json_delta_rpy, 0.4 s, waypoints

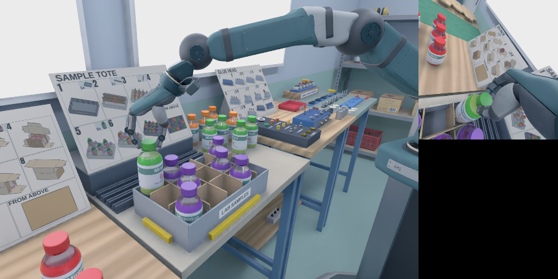R 761 -276 174, 0 0 -100, 92 -39 0, 28, tips 15 25 124, 21 68 125, 4 67 125. Base. Camera 888 293 412, -42 -83 -37, -90 44 3

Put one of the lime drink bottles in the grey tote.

{"arm": {"position": {"x": -0.8, "y": -0.1, "z": -10.1}, "grip": 0.14, "thumb": {"thumb_x": 1.9, "thumb_y": 20.6, "thumb_z": -6.1}, "index": {"index_x": -0.2, "index_y": -14.6, "index_z": -4.2}, "middle": {"middle_x": 0.3, "middle_y": -7.3, "middle_z": -2.5}}}
